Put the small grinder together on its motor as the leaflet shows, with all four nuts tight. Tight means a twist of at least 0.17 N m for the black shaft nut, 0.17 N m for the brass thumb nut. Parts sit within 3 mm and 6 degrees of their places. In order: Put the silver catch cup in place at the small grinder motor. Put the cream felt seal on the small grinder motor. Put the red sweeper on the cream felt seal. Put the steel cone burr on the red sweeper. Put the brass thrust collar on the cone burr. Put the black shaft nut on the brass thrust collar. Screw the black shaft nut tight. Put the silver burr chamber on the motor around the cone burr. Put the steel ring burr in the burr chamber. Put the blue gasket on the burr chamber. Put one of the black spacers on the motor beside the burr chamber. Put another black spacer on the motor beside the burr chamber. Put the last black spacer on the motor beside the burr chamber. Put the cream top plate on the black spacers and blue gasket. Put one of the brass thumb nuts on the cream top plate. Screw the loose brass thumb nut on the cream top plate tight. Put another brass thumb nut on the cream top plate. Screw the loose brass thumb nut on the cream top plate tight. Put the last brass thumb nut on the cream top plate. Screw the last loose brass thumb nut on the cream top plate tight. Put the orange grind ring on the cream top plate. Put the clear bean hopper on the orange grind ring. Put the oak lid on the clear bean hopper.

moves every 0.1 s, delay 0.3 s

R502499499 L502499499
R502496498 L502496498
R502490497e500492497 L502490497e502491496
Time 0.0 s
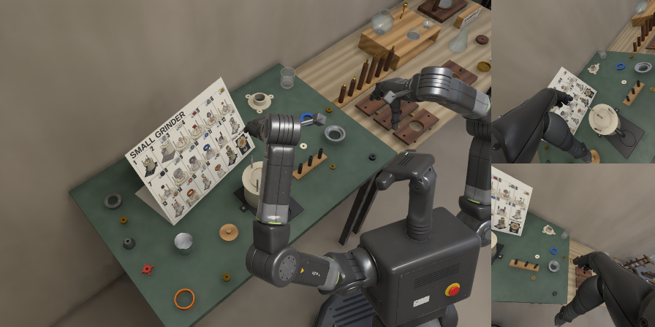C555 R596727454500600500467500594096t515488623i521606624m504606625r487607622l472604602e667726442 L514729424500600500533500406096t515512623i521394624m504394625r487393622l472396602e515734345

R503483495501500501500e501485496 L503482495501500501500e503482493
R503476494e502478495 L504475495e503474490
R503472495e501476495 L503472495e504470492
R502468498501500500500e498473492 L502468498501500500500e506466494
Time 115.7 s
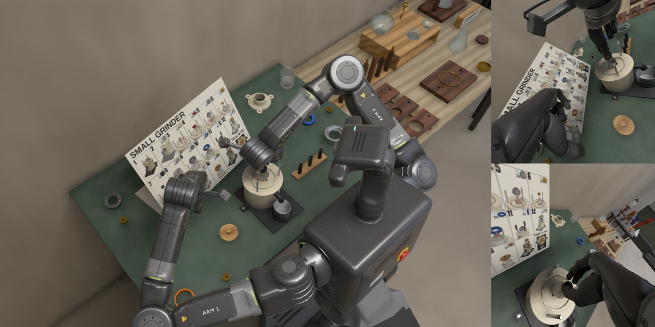C555 R512773440499600499537501593013t519532625i524560626m506561626r490540566l479539560e565697459 L466768408500600500492500400030t516484607i516422608m506456574r490460566l479461560e448751314

R501499499500436501500
R502499499500439501500e551525534
R501499500500443501500
R501499500499448500500
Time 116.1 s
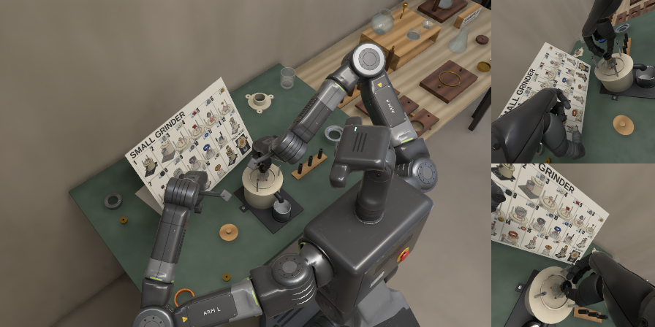C555 R512773440501600500442501581013t515533625i524560626m506561626r490540566l479539560e580700472 L467768408500600500492500400030t516484607i516422608m506456574r490460566l479461560e448751314

R500499500499453500500
R500499500499456501500
R500499501499469501500
R501498501499485501500
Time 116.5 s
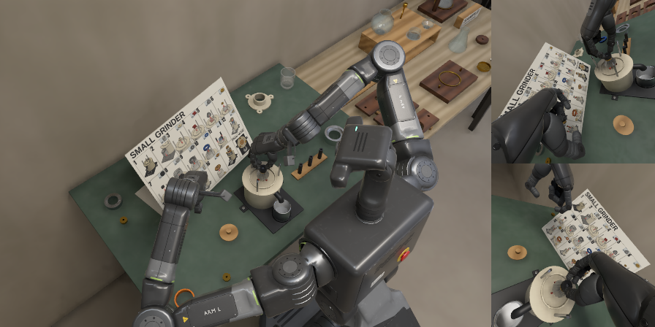C555 R512773440500600501403500524013t515533625i524560626m506561626r490540566l479539560e598709483 L467768408500600500492500400030t516484607i516422608m506456574r490460566l479461560e448751314

hold
hold
hold
R501503500500517500500
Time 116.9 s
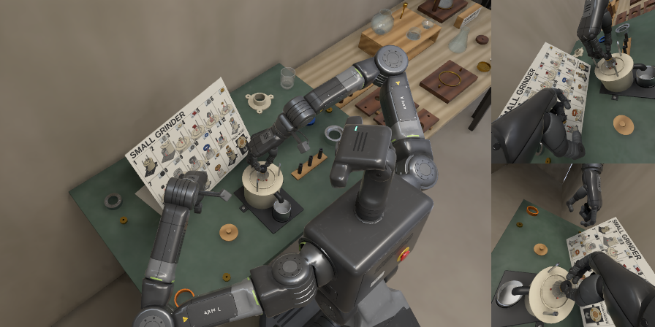C555 R512773440500600500404500474013t515533625i524560626m506561626r490540566l479539560e602717487 L467768408500600500492500400030t516484607i516422608m506456574r490460566l479461560e448751314

R501505501500533499500
R502506500500543500500
R502504499500548500500t500500499
R502503499500553500500
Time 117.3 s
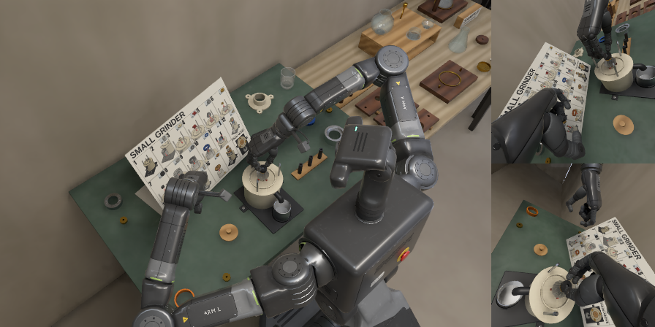C555 R512773440500600500402500480013t515533625i524560626m506561626r490540566l479539560e602716487 L467768408500600500492500400030t516484607i516422608m506456574r490460566l479461560e448751314

R501503500500558500500t503499500
R501503501500563500500t504498501
R501503500501566499500t505497501e443483464
R502503500501567499500
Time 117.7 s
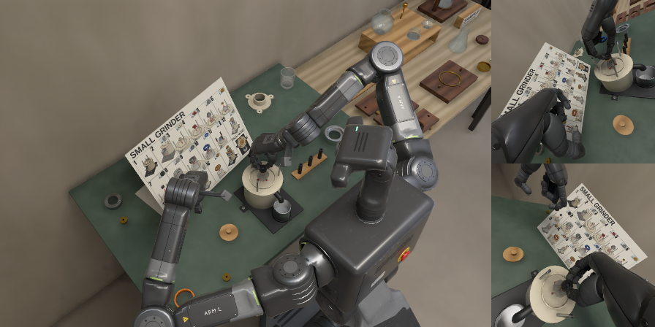C555 R512774440500600499409500541011t512535624i524560626m506561626r490540566l479539560e593708481 L467768408500600500492500400030t516484607i516422608m506456574r490460566l479461560e448751314

R501503499501566499500t506497501
R502503499500567499500t506497502e458503469
R502503499500567499500t506496502
R502503499500566499500e470526490
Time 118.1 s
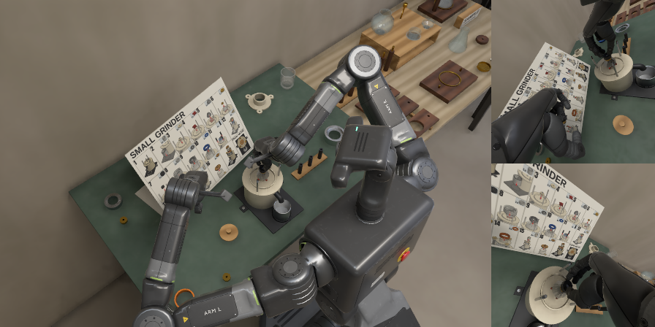C555 R512774440499600499471501596011t512535623i524560626m506561626r490540566l479539560e573701469 L467768407500600500492500400030t516484607i516422608m506456574r490460566l479461560e448751314

R501501499500535499500t506496501e484519498
R501497501500488499500e503490495
R501496501500451499500t504496501e520472499
R502496500500436499500t501497501e529478510
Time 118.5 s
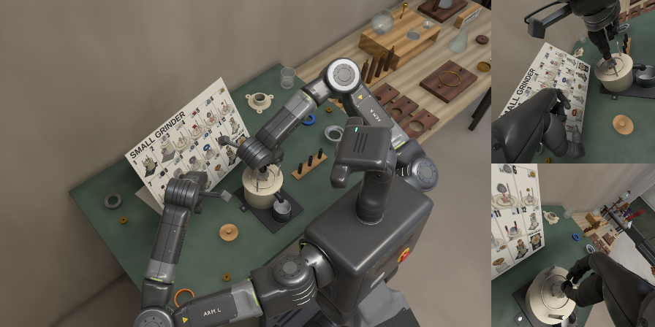C555 R512773440499600500556500583011t515534624i524560626m506561626r490540566l479539560e560704461 L467768407500600500492500400030t516484607i516422608m506456574r490460566l479461560e448751314

R502498499500434500500t497501500e535492523
R501499500500434500500t496502499
R500499500500433500500t496503499
R500499499499433500500e552516538
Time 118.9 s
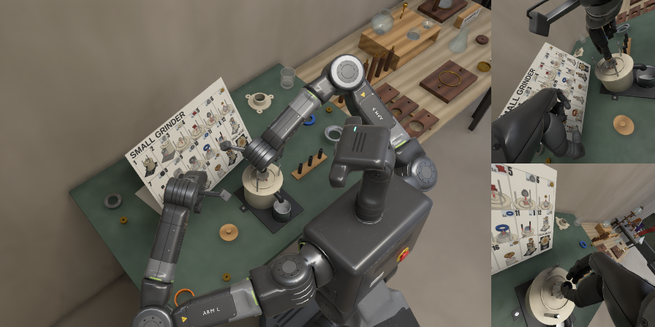C555 R512773440500600500518500598015t520531625i524560626m506561626r490540566l479539560e565699462 L467768408500600500492500400030t516484607i516422608m506456574r490460566l479461560e448751314

R501499498499437501500
R501498499500441501500e549522529
R501499499500444501500e543520522
R501499500499450501500
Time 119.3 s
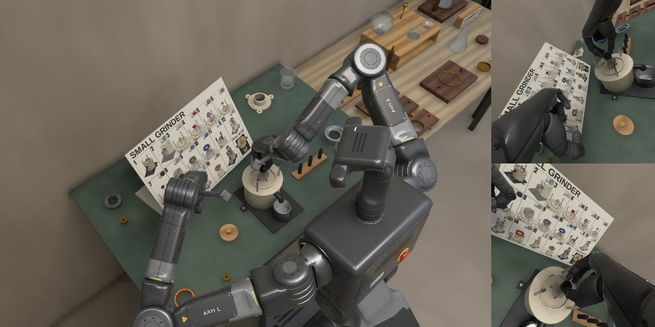C555 R512773440501600500434501575013t515533624i524560626m506561626r490540566l479539560e583702475 L467768408500600500492500400030t516484607i516422608m506456574r490460566l479461560e448751314

R501499500499454501500
R500500500499466501500
R500502501499495500500e502501501
R501505500499523500500e492481491
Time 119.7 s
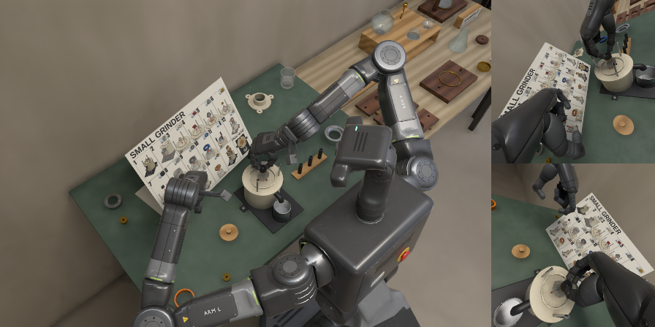C555 R512773439501600501400501510012t515533624i524560626m506561626r490540566l479539560e599710484 L467768408500600500492500400030t516484607i516422608m506456574r490460566l479461560e448751314

R502505500500540500500e483472485
R502504499500548500500e473473482
R501503500500554500500
R501503501500558500500t504498501
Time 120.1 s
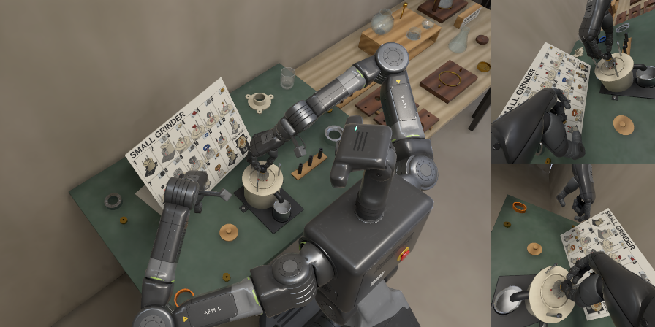C555 R512774440500600500400500495012t515534624i524560626m506561626r490540566l479539560e601711485 L467768408500600500492500400030t516484607i516422608m506456574r490460566l479461560e448751314

R501503501500563500500t505497501e447479466
R502503500500567499500t506497502
R502503499500568499500t506496502
R501503499500567499500t508496502e452499465
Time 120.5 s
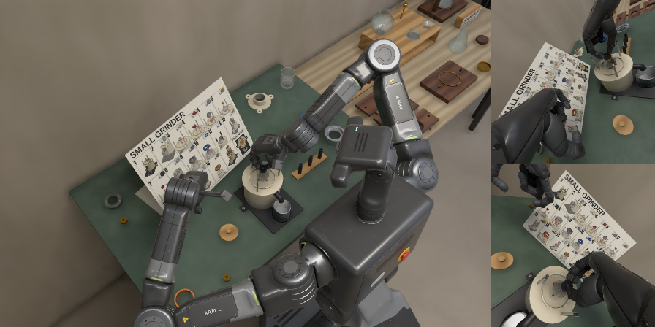C555 R512774440500600500419500559010t511535623i524560626m506561626r490540566l479539560e588701477 L467768407500600500492500400030t516484607i516422608m506456574r490460566l479461560e448751314

R502504500501567499500
R502504499501566499500t507495501e464518482
R501504499500566500500t507495501e468543502
R501504500500550499500e477545510
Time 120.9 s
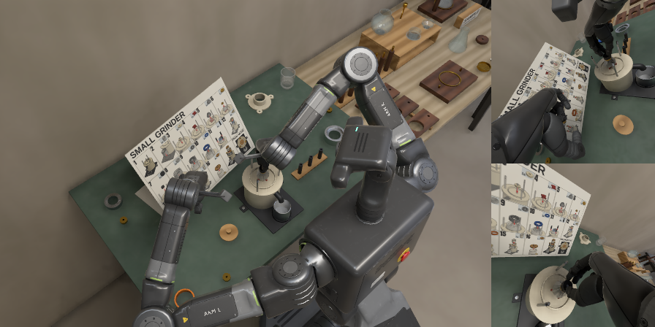C555 R512774440500600499484501599010t513536624i524560626m506561626r490540566l479539560e569697463 L467768407500600500492500400030t516484607i516422608m506456574r490460566l479461560e448751314

R501504501500526499500e488531509
Rt504495501
Rt503496501
Rt503496501
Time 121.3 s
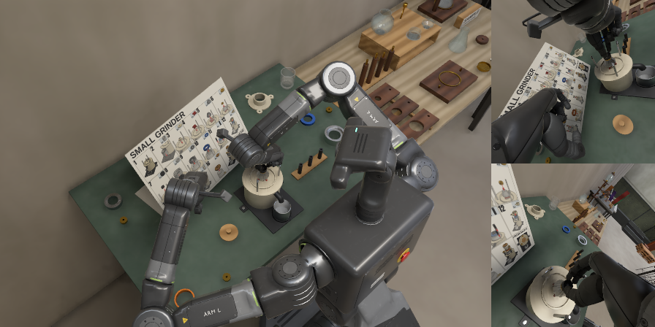C555 R512774440499600500569501572012t517534624i524560626m506561626r490540566l479539560e558708461 L467768407500600500492500400030t516484607i516422608m506456574r490460566l479461560e448751314

R500503500500493499500t502491501i500504500m500504500
R500499499500472499500t502486501i500508500m500508500e507479493
R499496498500450499500t502485501e516471496
R501495498500438500500t499489501e525475506
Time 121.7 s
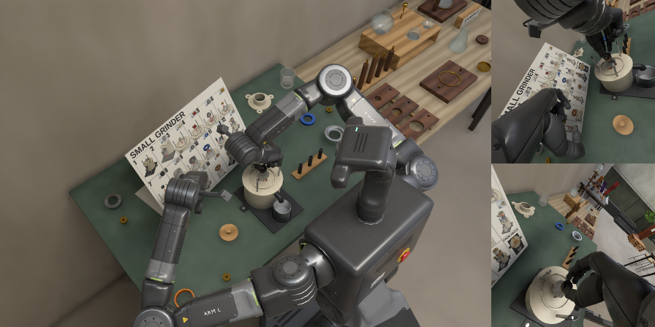C555 R512774440499600500574501568013t517533624i524560626m506561626r490540566l479539560e557710462 L467768407500600500492500400030t516484607i516422608m506456574r490460566l479461560e448751314

R503496498500434500500t497501500
R503498500500436500500t497505500
R503501500500443500500t498506499
R502506500500465500500
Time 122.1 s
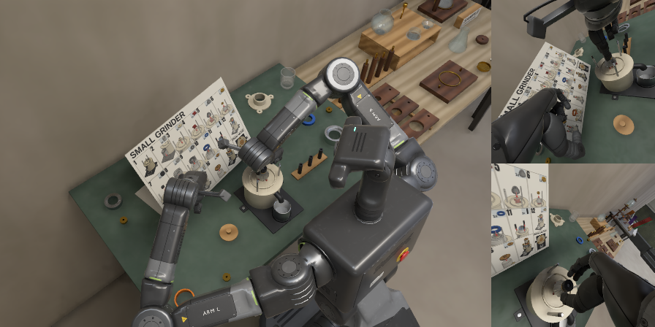C555 R511773439500600500538500592032t519521625i524567626m506568626r490540566l479539560e563702462 L466768408500600500492500400030t516484607i516422608m506456574r490460566l479461560e448751314

R501509499500485500500
R500508499
R501504500
R502502500
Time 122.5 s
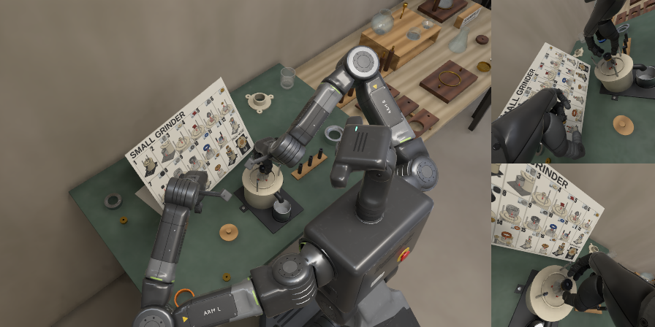C555 R512774439500600500456500590029t516525624i524568626m506569626r490540566l479539560e576703472 L467768408500600500492500400030t516484607i516422608m506456574r490460566l479461560e448751314

hold
hold
hold
Ri500498500m500498500
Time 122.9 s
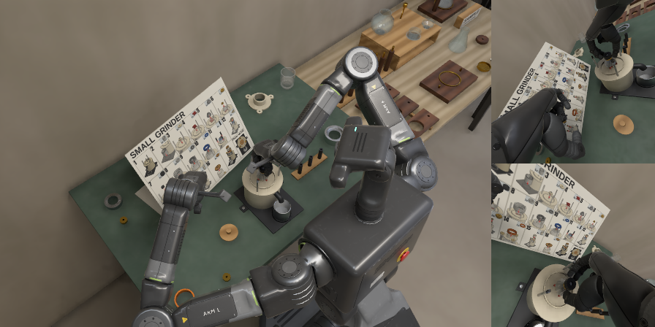C555 R512776439501600500454500589028t516525624i524568626m506569626r490540566l479539560e575704473 L466768407500600500492500400030t516484607i516422608m506456574r490460566l479461560e448751314

R501499500500500501500t499504500i500494500m500494500
hold
Rt500504500i500494500m500494500
R502500500t500504500i500499499m500499499
Rt500504500m500500499
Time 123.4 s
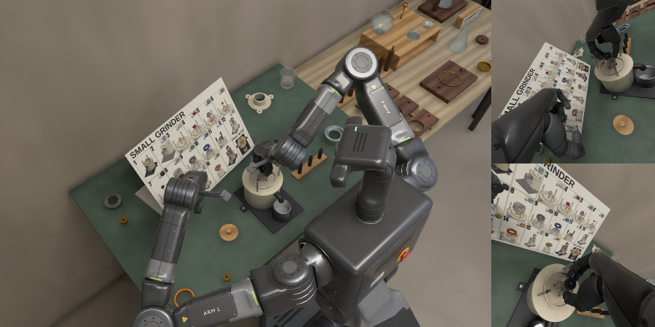C555 R512776439500600500454500589026t515526624i524566626m506566626r490540566l479539560e575705473 L467768408500600500492500400030t516484607i516422608m506456574r490460566l479461560e448751314

Rt501507498i499494498m500494497r500500499
R502499500500501500500t502521492i498486496m499486494r500500497l500500498
R502499500500510500500t503525490i497483495m499483494l501500497
R501499500500520500500t503526489m499484493r500500497
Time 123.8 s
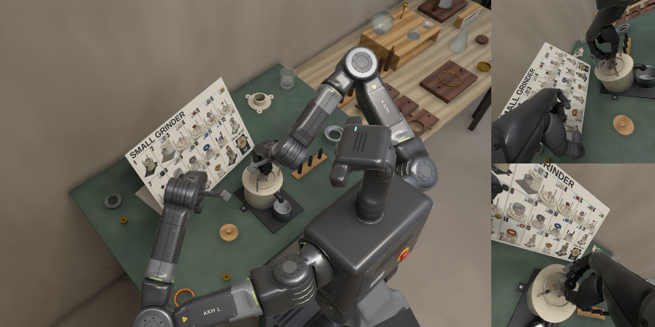C555 R512776439500600500454500589020t515530625i524564625m506565626r490540566l479539560e575705473 L467768408500600500492500400030t516484607i516422608m506456574r490460566l479461560e448751314

R501499499500526500500t503527489i497484494m500486494r500500497l501501497
R501499499500526500500t503526490i497485495m500487495
R502499499500517500500t505525490i497486495r500500497l500500498e488497489
R502499500500508500500t506524490i496487495m499487494r500500497l500500498
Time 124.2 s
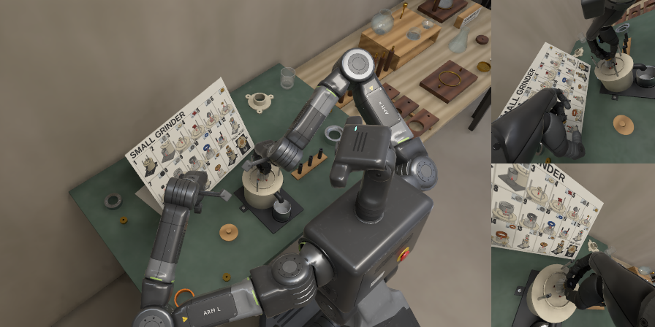C555 R512776439500600500469500595015t514532624i525561625m506561625r490540563l479539557e573704471 L467768408500600500492500400030t516484607i516422608m506456574r490460566l479461560e448751314

Rt507520493i496489496m499489495l500500498
Rt507517495i497491497m500490496r499501497l500501498
Rt507515495m500491496l500501498
R502499500500505500500t506514496i498492497m501492497
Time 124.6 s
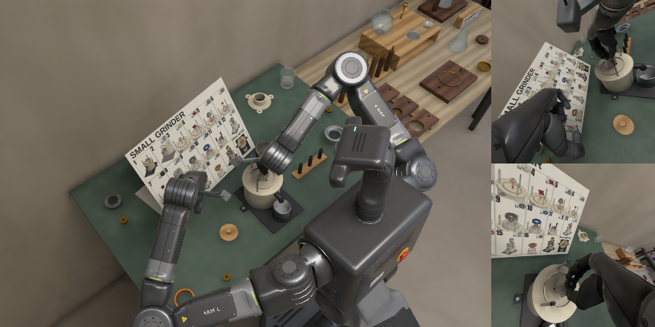C555 R512776439499600500489500599014t512532623i525560625m506562625r491540560l479540554e568704467 L466768408500600500492500400030t516484607i516422608m506456574r490460566l479461560e448751314

R502499499500515500500t506513496m500493497r500501499l500501499
R502499499500524499500t505514496l500501499
R501499499500527499500t506516495i497491497m500492497r500501499e485500487
R502499500500522500500t506519494i497489497m500490496r500501499e490496488
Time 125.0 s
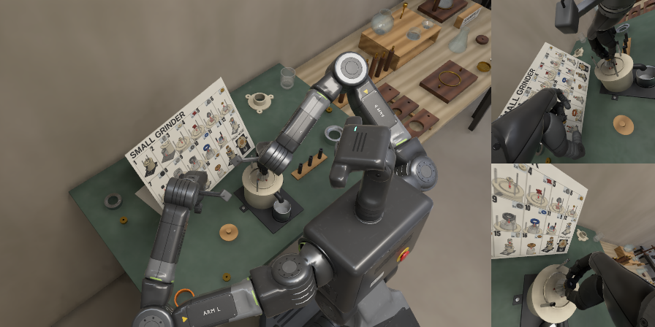C555 R512776439499600500493500600016t513531624i525561625m506562625r490541557l479541552e567704467 L467768408500600500492500400030t516484607i516422608m506456574r490460566l479461560e448751314

Rt506520493i497488496m500489495
Rt506521493m499488495r500501499
R502499500499501500500t506520493
Rt507519493m499489495
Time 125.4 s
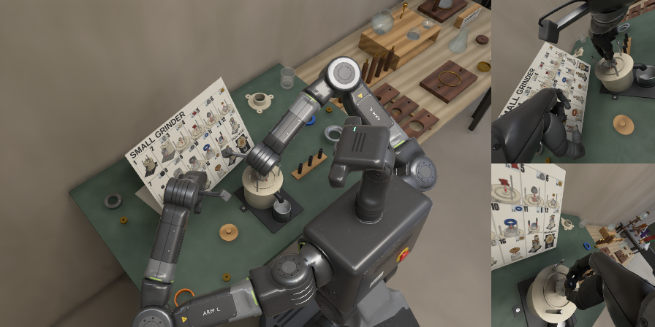C555 R512776439500600500522500598015t514532624i524561625m506562626r490542556l478542551e562703462 L466768408500600500492500400030t516484607i516422608m506456574r490460566l479461560e448751314

Ri497489496m500490496
R502499499500502500500t507518494
R502499499500510500500t507519494
R502499500500520500500e492498491
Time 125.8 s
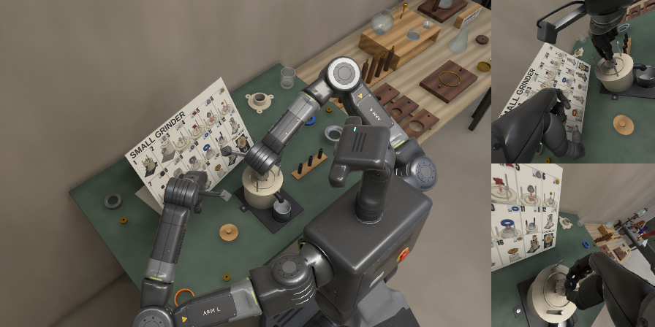C555 R512776439500600500525500597015t513532624i525560625m505562625r490543556l478542551e562703462 L467768408500600500492500400030t516484607i516422608m506456574r490460566l479461560e448751314

R502499500500526500500e489508495
R502499499500526500500e489517501
R502499499499517500500t508518494i497490496m500490496
Rt509517494
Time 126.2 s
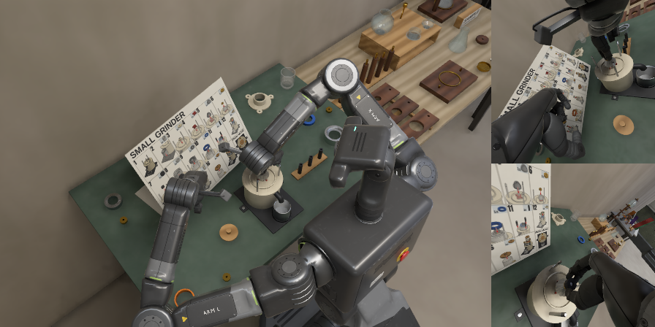C555 R512776439500600500541500591015t513531624i525560625m506562625r490543556l478542551e561703461 L467768408500600500492500400030t516484607i516422608m506456574r490460566l479461560e448751314

R503499499500502500500t509516495i497491497m500490496
hold
Rt510518494i497490497
Rt505509498i499495498m500495498
